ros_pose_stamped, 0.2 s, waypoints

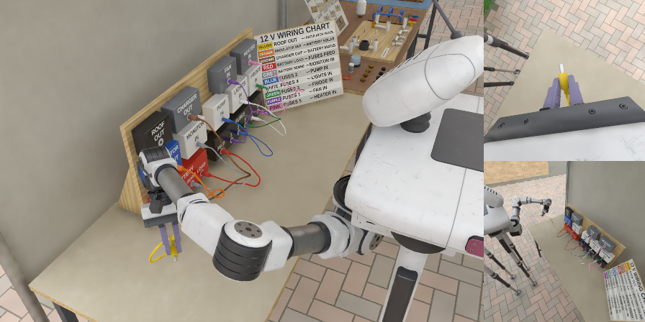R 637 204 227, -32 35 -88, 73 69 0, 16. Base. Camera 116 751 1051, 39 -69 -61, -88 -46 -4
pose: {position: {x: 0.6366, y: 0.2043, z: 0.2269}, orientation: {x: -0.383, y: -0.891, z: -0.098, w: 0.223}}
gripper: {position: 0.0156}
base: {forward: 0.0000, left: 0.0000, turn_left: 0.000}

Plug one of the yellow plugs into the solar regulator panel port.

pose: {position: {x: 0.6328, y: 0.2187, z: 0.2702}, orientation: {x: -0.557, y: -0.782, z: -0.163, w: 0.225}}
gripper: {position: 0.0003}
base: {forward: 0.0005, left: -0.0004, turn_left: 0.000}
